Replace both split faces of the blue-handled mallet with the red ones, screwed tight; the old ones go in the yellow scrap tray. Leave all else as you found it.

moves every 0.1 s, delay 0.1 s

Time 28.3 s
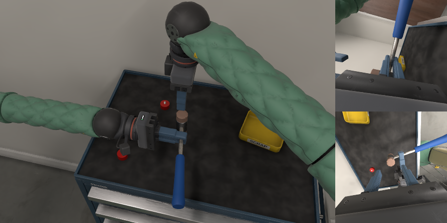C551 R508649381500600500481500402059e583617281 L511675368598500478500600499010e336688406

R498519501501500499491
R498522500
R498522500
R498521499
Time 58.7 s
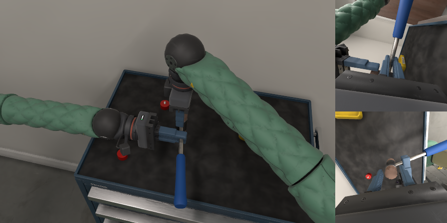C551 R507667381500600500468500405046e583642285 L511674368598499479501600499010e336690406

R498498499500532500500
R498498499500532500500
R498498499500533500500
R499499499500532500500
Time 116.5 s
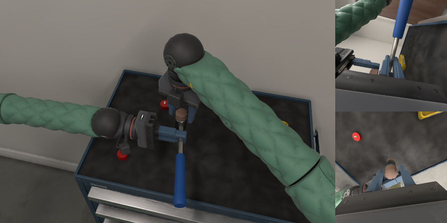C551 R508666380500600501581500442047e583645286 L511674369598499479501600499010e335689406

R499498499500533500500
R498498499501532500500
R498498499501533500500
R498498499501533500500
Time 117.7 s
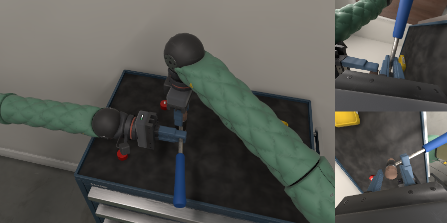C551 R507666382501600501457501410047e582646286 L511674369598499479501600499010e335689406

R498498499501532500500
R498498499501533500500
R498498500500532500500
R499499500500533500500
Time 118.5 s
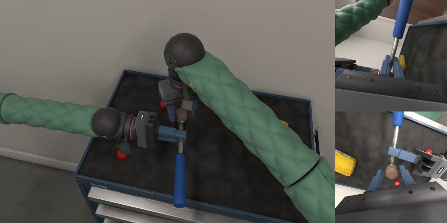C551 R508666382502600501402502478047e582646286 L511674369598499479501600499010e335689406

hold
hold
R498498499
hold
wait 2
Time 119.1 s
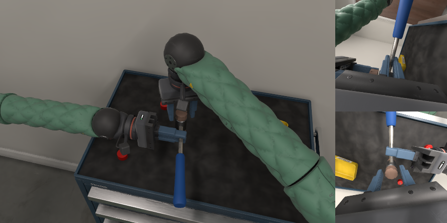C551 R508666382502600501402502481047e582647286 L511674369598499479501600499010e335689406

R498498499500500500496
hold
hold
R499499499500500500496
hold
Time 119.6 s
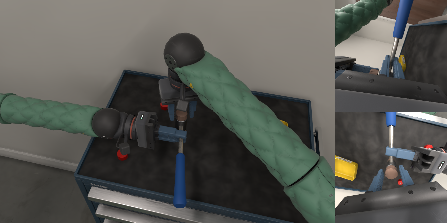C551 R508666382502600501402502481039e582647286 L511674369598499479501600499010e335689406

R499498499500500500496
R498498499
R498498499501500500496
hold
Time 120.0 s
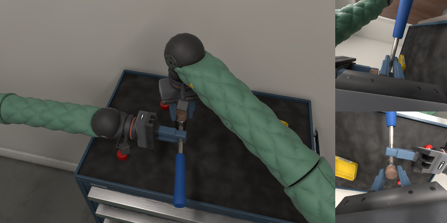C551 R508666382502600501402502481031e582647286 L511674369598499479501600499010e335689406

R499498499500500499496
hold
R498499500500500500496
hold
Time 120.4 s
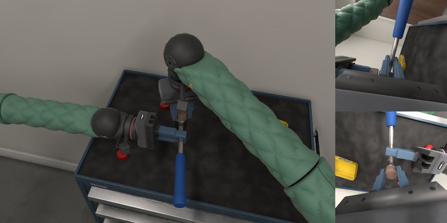C551 R508666382502600501402502481030e582647286 L511674369598499479501600499010e335689406

hold
R499498499500500500505
hold
hold
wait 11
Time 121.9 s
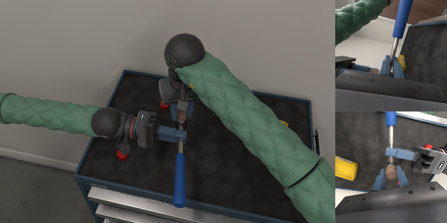C551 R508666382501600501402502481030e582647286 L511674369598499479500600499010e335688406

hold
R498498499500491499500
R498498499500475499500
R498498499500463500500
R499498499499459500500
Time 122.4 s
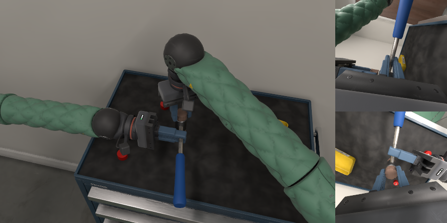C551 R508666382501600501412502453030e582647286 L511674369598499479501600499010e335689405

R499498499499458500500
R499498499499457499500
R498498499500457499500
R498498499499458500500
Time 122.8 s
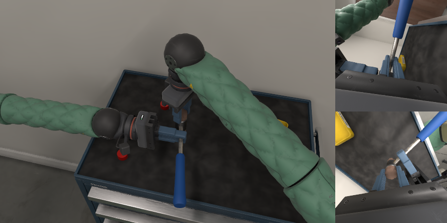C551 R507666382501600502453502412030e582648286 L511674369598499479501600499010e335689405

R499498499499458500500
R499498499499458500500
R499498499499458499500
R498498499499458499500
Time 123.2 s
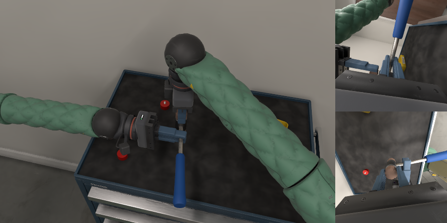C551 R507666381500600502511502401030e582648286 L511674369598499479501600499010e335689405

R498498499499458499500
R498498498499459499500
R499499499499458499500
R499499499498458499500
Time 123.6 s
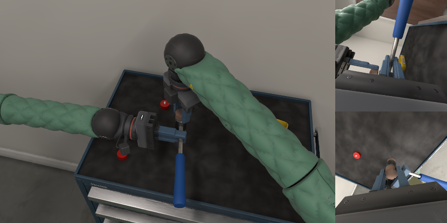C551 R507666380500600502566502424030e582649286 L511674369598499479501600499010e335689405

R499498499498458499500
R498498499499457499500
R498498499499457499500
R498499499499458499500
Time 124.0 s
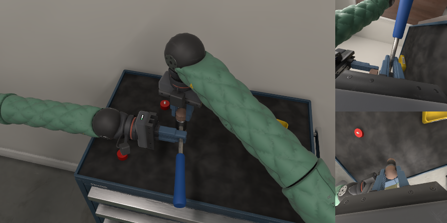C551 R508666380499600501597501474030e582649286 L511674369598499479501600499010e335689405

R499499499499458499500
R499498499499468499500
R499498499499483499500
hold
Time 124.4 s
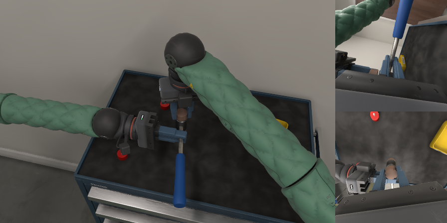C551 R508666380500600500598500519030e582650287 L511674369598499479501600499010e335689406

hold
R498498499500500500500
hold
Re500496501
R499497499
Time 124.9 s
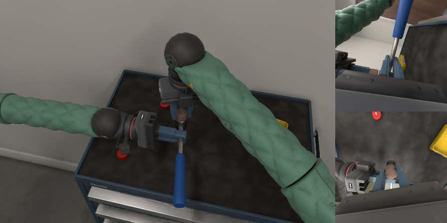C551 R508666380499600500598501519030e582649287 L511674369598499479501600499010e335688406

Re500493502
hold
R499496499e500494502
R499498499e498503504
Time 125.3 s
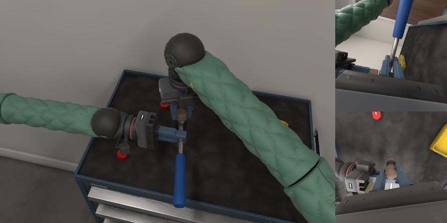C551 R508666380499600500598501519030e582646286 L511674369598499479501600499010e335689406

hold
hold
hold
R498499499
